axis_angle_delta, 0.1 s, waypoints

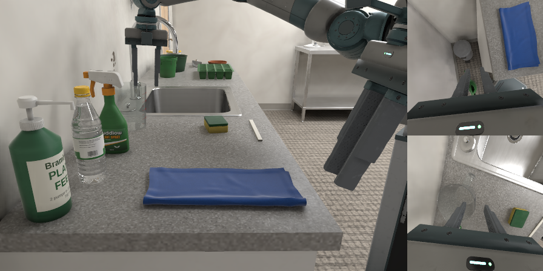R 376 -766 153, 5 -4 -100, -83 56 -7, 55. L 587 -40 164, 24 -25 -94, -73 -69 0, 30. Camera 978 90 354, -67 -66 -35, -70 71 0

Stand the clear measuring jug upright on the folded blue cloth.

right position: 0.2 -0.2 -3.7; rotation: -0.52 -0.62 0.59 0.1
left position: 0.0 0.0 0.0; rotation: 0.27 0.10 0.96 0.7
